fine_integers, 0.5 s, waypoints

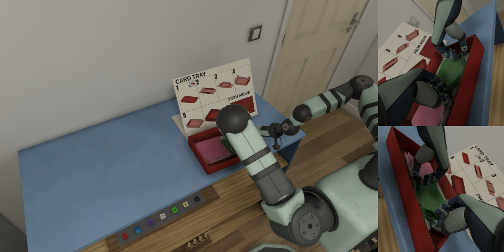R 494 -26 41, 11 6 -99, 89 44 12, 14, tips 13 25 105, 18 53 105, 3 52 105, -11 53 102. L 493 77 42, 11 -6 -99, -86 50 -12, 14, tips 13 -26 105, 18 -52 105, 4 -52 105, -10 -52 102. Base. Camera -58 579 911, 63 -31 -71, -44 -90 0
49361,-2634,4076,16153,26171,1605,1439,1257,2539,10462,1752,5261,10502,325,5216,10491,-1060,5262,10228,49282,7659,4178,-15309,26674,-1615,1407,1259,-2567,10480,1773,-5247,10524,353,-5222,10526,-1020,-5231,10201,0,0,0

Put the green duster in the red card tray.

48958,-2759,4290,16368,26526,565,2592,1253,1896,10449,1751,5942,10505,323,5973,10499,-1062,6018,10231,48813,7979,4332,-14872,27450,-589,2511,1257,-1925,10467,1776,-5914,10527,348,-5945,10532,-1023,-5980,10203,0,10,1
